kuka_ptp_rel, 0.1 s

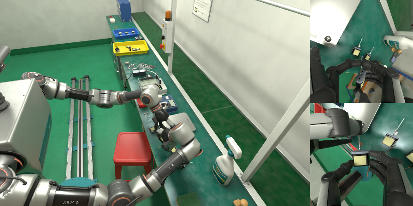R joints 60 12 -32 56 -111 103 -97, 651 -63 877, -15 53 -83, 53 -67 -52, 35, tips 0 -26 144, 23 26 146, 0 26 146, -23 26 146. L joints 55 7 -33 73 -136 82 -22, 709 -14 872, 39 -44 -81, 43 -69 58, 0, tips 0 8 129, 23 -98 133, 0 -6 131, -23 -98 133. Torso joints 605. Base. Camera 461 -589 1639, 20 72 -67, 96 -27 0

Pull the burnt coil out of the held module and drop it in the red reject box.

R: GRIP(20.4)
L: PTP_REL {A1 0.39, A2 -0.21, A3 0.93, A4 -1.56, A5 -0.09, A6 -0.17, A7 -1.46}
